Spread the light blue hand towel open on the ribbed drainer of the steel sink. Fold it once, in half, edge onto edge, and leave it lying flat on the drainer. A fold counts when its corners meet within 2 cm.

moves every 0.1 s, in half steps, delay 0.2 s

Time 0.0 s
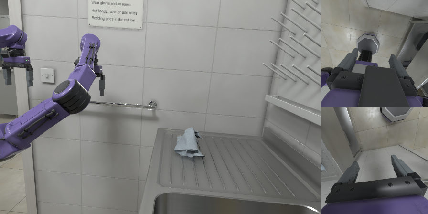C514 R423548488500600500400500507094e431536417 L337544496500600500600500493094e273521453

hold
R500494500 L500494500
R500480500e500480500 L500480500e502482499
R500462500e500462500 L500462500e500464500
R499446498e500448500 L497446499e500448500
R499442498e497444499 L497442499e504450498
R500446500e497446499 L500446500e504452498
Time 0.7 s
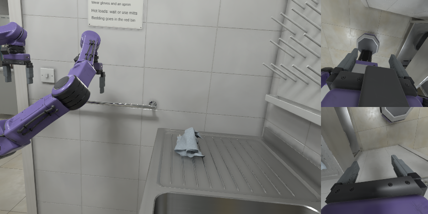C514 R423542488500600500400500507094e430530417 L337538496500600500600500493094e273516453

R500458500e504458500 L500460500e496450502
Re507476501 L500478500e492466501
L500492500e494484501
hold
hold
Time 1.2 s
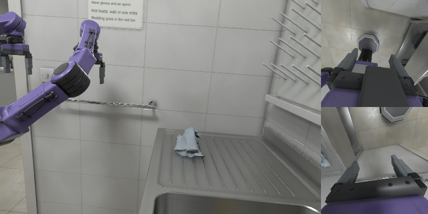C514 R423534488500600500400500507094e431522417 L337530496500600500600500493094e273508453

hold
hold
R503498501500498500500
R517502508503492497500
R544506520508482492500
R582512534513468485500
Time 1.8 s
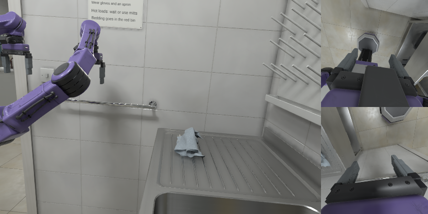C514 R424534489500600500400500505094e431522417 L337530496500600500600500493094e273508453

R622518545516454478500
R661526549517440469500
R696534549512432458500e526546515
R725540541507426447500e530556513
R748548522497424438500e530562509
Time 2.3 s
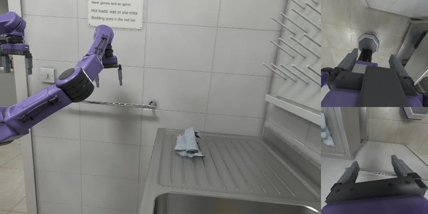C514 R447538497513598512404516475094e433527418 L337530496500600500600500493094e273508453

R763556496485424430500e531566502
R768560468472428427500e529568496
R762564440459432426500e525564491
R742564415446438427500e523562488
R716560399440446433500e521560482
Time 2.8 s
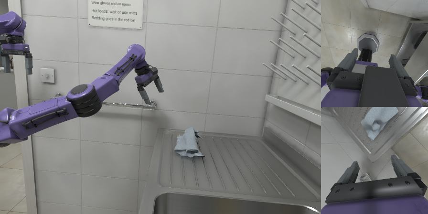C514 R503550498547586521450546427094e440539421 L338530496500600500600500493094e273507453

R684552391437454440500
R648544394439464450500
R612534407446472462500
R578524429457480473500
R546514456473488483500
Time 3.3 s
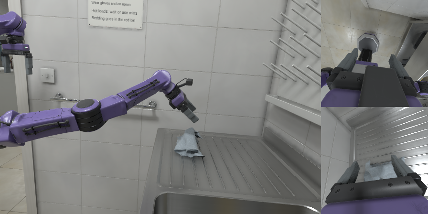C514 R548563474577564509502512401094e444552417 L338530496500600500600500493094e273508453

R520506480
hold
hold
hold
hold
R499534507499498507481
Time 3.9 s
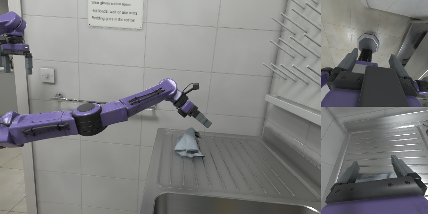C514 R554565468581559506508500400094e444554416 L337530496500600500600500493094e273508453

R496568515499496513462
R494594520499496518500
R494594520499496518500
R493588514497496519500
R491582510497496519500
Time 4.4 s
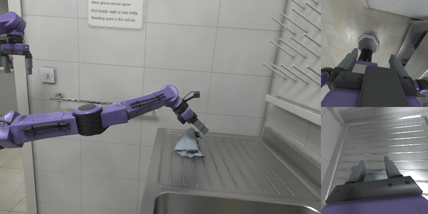C514 R553579471575566507509500400056e444555419 L338530496500600500600500493094e273508453

R489576505499498518500
R491570504498500516500
R494548501
hold
R497502499501500502500
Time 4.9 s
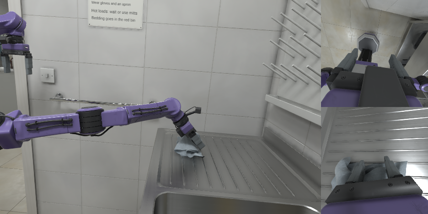C514 R552596473566575507511500401056e443558427 L338530496500600500600500493094e273508453

R497498499
hold
hold
R498508501500496500500
R496516500499492503500
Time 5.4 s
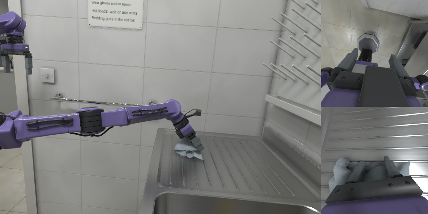C514 R551596473565575507511500401056e443558427 L337530496500600500600500493094e273508453

R493522499499490503500
R492520501499488503500
R494514501501492502500
hold
hold
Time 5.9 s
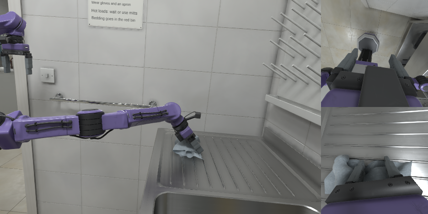C514 R550599473564576511517500402056e444559422 L337530496500600500600500493094e273507453

hold
R481510497497504508500
R460510498496506515500
R444510496496508521500
R439510496496510521500
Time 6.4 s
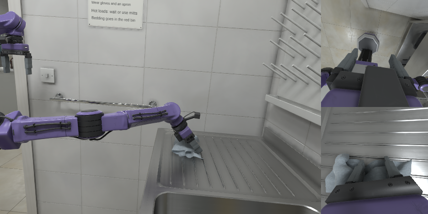C514 R547600473561578511516501401056e445560419 L337530496500600500600500493094e273508453

R439510496496510521500
R437510497494510522500
R437508495495510524500
R437508495495510524500
R439508496497510523500
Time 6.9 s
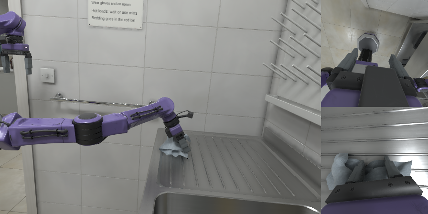C514 R535600473550586506510502400056e446561413 L337530496500600500600500493094e273508453

R439508496497510523500
R437506495497510523500
R439506496496508521500
R457504497496506515500
hold
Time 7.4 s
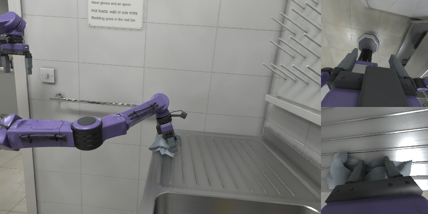C514 R521600472536593502502502400056e446563410 L337530496500600500600500493094e273508453

hold
hold
hold
hold
R489504500499502503500
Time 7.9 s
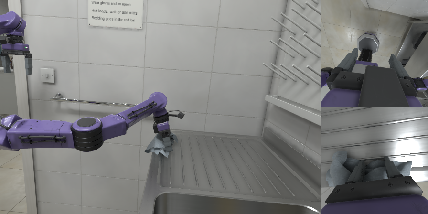C514 R517600472531595501500501400056e446564409 L337530496500600500600500493094e273508453

R478502501500504504500
R471500499
R469496498
R467496499499500503500
R465496500499502503500
R467500499497502503500
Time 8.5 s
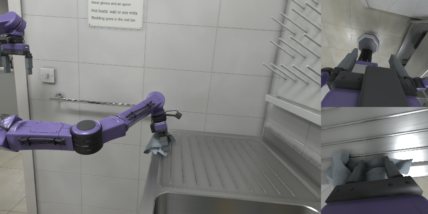C514 R512600472530595500498501400056e446567406 L338530496500600500600500493094e273508453

R470502500497502503500
R480502500499502503500
hold
hold
hold
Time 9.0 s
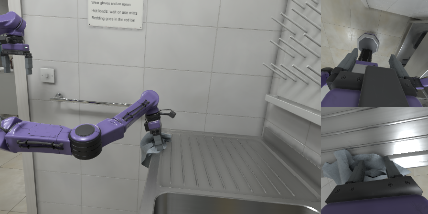C514 R506600472528596499497500400056e446569405 L337530496500600500600500493094e273508453

hold
hold
hold
hold
hold
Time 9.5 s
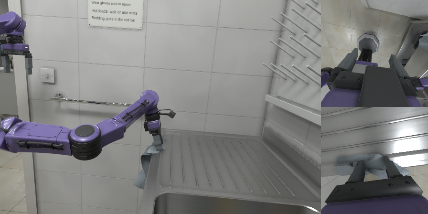C514 R506600472528596499497500400056e446569405 L337530496500600500600500493094e273508453

hold
hold
hold
hold
hold
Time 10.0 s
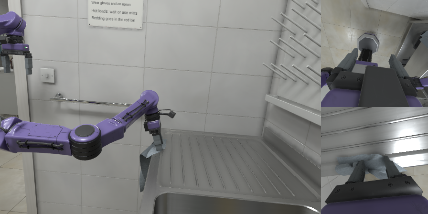C514 R506600472528596499497500400056e446569405 L337530496500600500600500493094e273508453

hold
hold
hold
hold
hold
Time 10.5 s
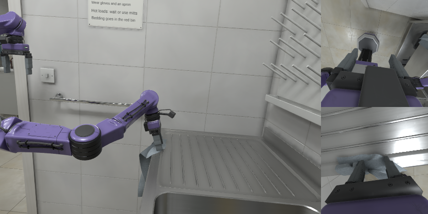C514 R506600472528596499497500400056e446569405 L337530496500600500600500493094e273508453

hold
hold
hold
hold
hold
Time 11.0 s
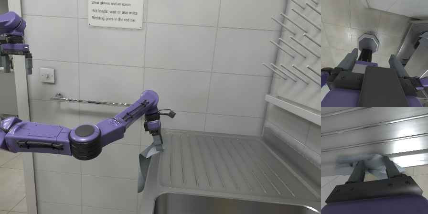C514 R506600472528596499497500400056e446569405 L337530496500600500600500493094e273508453

hold
hold
hold
hold
hold
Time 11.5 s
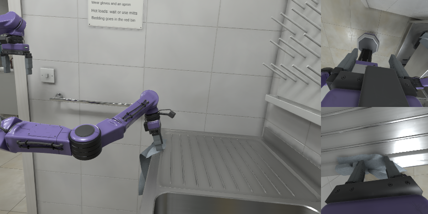C514 R506600472528596499497500400056e446569405 L337530496500600500600500493094e273508453

hold
hold
hold
hold
hold
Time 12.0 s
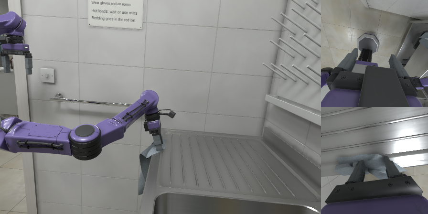C514 R506600472528596499497500400056e446569405 L337530496500600500600500493094e273508453

R500506500
R502510499
R517510499499500498500
R536512497499500494500
R554512494499500487500
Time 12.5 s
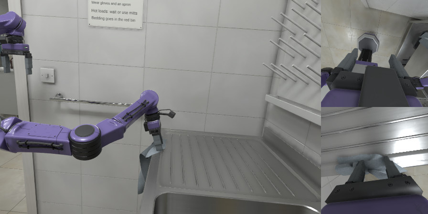C514 R506600472528596500497501400056e446569405 L337530496500600500600500493094e273507453

R562512492497502484500
R566512491498502481500
R566506491498502481500
R565504489498502481500
R565504489497502479500
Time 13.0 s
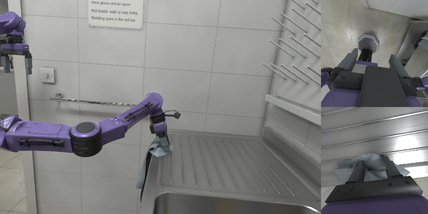C514 R516601471536593499496500400056e446567407 L337530496500600500600500493094e273508453

R567504488497502479500
R567504488497502479500
R567504488497502479500
R567504488499502478500
R567504488499502478500
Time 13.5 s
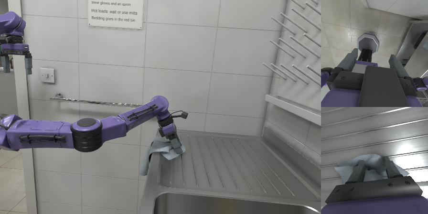C514 R531600469551586498495500400056e446563410 L337530496500600500600500493094e273508453

R567504488498502481500
R567504488498502481500
R563504490498502481500
R545504493498502486500
hold
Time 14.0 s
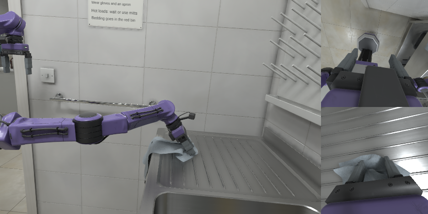C514 R545600466563577497494500400056e445560417 L337530496500600500600500493094e273507453

hold
R504506498
hold
hold
hold
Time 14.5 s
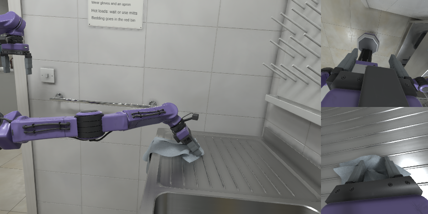C514 R549600466567574496494500400056e445559419 L337530496500600500600500493094e273508453

hold
hold
hold
hold
hold
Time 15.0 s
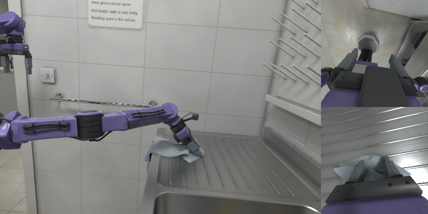C514 R549600466567574496494500400056e445559419 L337530496500600500600500493094e273508453

hold
hold
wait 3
R515506494498500496500
R529506487499500492500
R538504481499500487500
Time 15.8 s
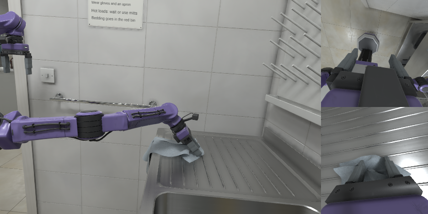C514 R549600466567574496494500400056e445559419 L337530496500600500600500493094e273508453

R538500481498500486512
R529482487500498485500
R521458493499496483519
R512436497499494483500
R506430499499492483500
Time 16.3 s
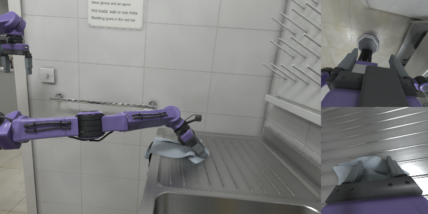C514 R556598463574567496494500400079e445560419 L338530496500600500600500493094e273508453

R502450499
hold
R502496499499500498500
R501500502
hold
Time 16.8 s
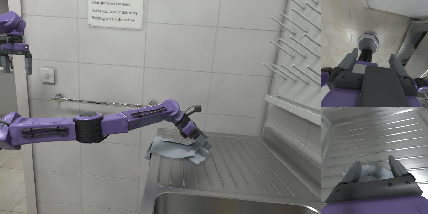C514 R557587463580561499499500400080e445560414 L337530496500600500600500493094e273508453

hold
hold
hold
hold
hold
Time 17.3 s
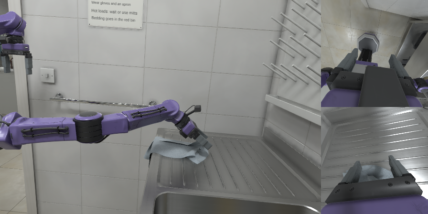C514 R557587463580560499498500400080e445560415 L337530496500600500600500493094e273508453

R499520507498518496495
R497538514499534494492
R497544519499540492500
R498540516499534494500
R495536513500522496500e463552606
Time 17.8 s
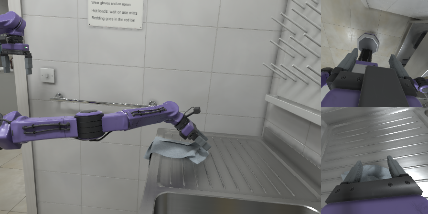C514 R557590463580559491489500401072e444559421 L337530495500600500600500493094e273507452

R492538508e478544555
R488530503499504503513e500508500
R478518501502500510500e520470456
R466508502504498520507
R455508502507496525500
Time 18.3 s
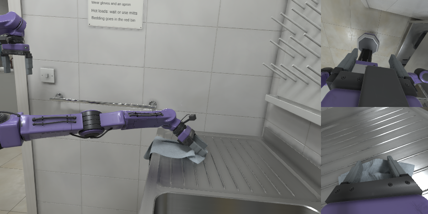C514 R556599466579557478473500404085e440563436 L337530496500600500600500493094e273508452

R448510505507496530500
R440510509507494532500
R434510509506494533500
R432510508506494534500
R432510508506496534500
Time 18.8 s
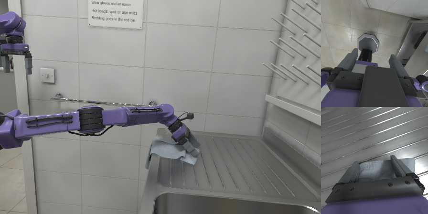C514 R545599468568572483476500403090e444557423 L337530496500600500600500493094e273508453

R430510509506496534500
R430510509506494534500
R430510509506494534500
R430508509506494534500
R430508509506494533500
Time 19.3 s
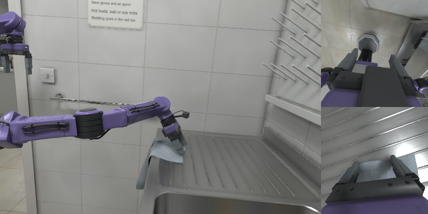C514 R530600470549587490480500402090e445558415 L337530496500600500600500493094e273508453

R440506507506496528500
R462506503
hold
R496504500500500504500
hold
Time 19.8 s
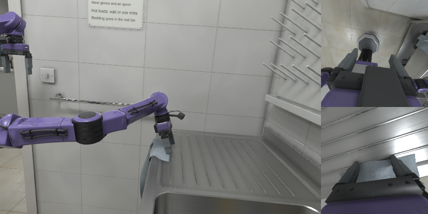C514 R518601472532595495483500401090e446560412 L337530496500600500600500493094e273508453

hold
hold
hold
hold
hold
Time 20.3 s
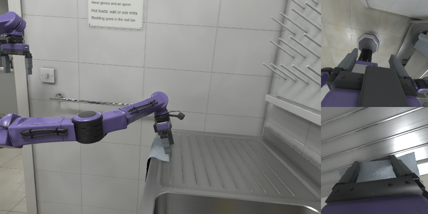C514 R518601472530595495483500402090e445559413 L337530496500600500600500493094e273508453

hold
hold
hold
hold
hold
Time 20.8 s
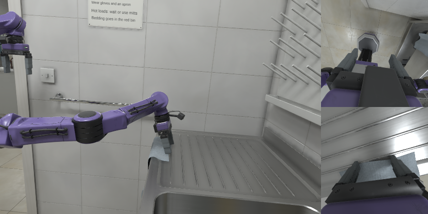C514 R517601472530595495483500402090e445559413 L337530496500600500600500493094e273508453

hold
hold
hold
hold
hold
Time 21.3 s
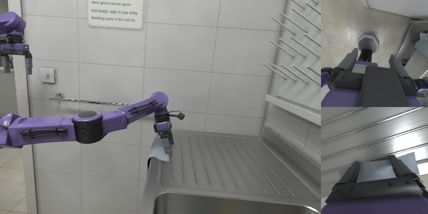C514 R517601472530595495483500402090e445559413 L337530496500600500600500493094e273508453

hold
hold
hold
hold
hold
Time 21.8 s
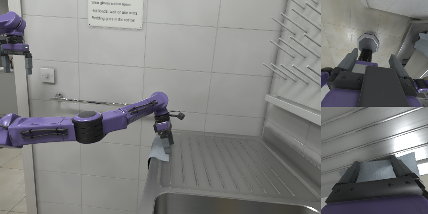C514 R518601472530595495483500402090e445559413 L337530496500600500600500493094e273508453

hold
hold
hold
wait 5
R526502500498496490500
R552502499497494479500
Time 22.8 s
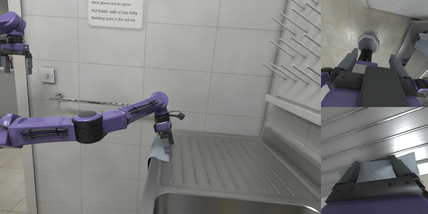C514 R518601472530595495483500402090e445559413 L337530496500600500600500493094e273508453

R572502499496492471500
R576502499495492469500
R578502499495492469500
R577502497497492469500
R576504495496496467500
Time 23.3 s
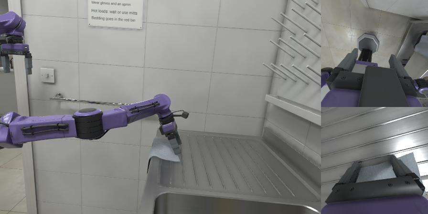C514 R531600472548588494487500401090e445557417 L337530496500600500600500493094e273508452

R576504493495498465500
R576504493495500463500
R575504491497500462500
R568504485497502462500
R561504480495502465500
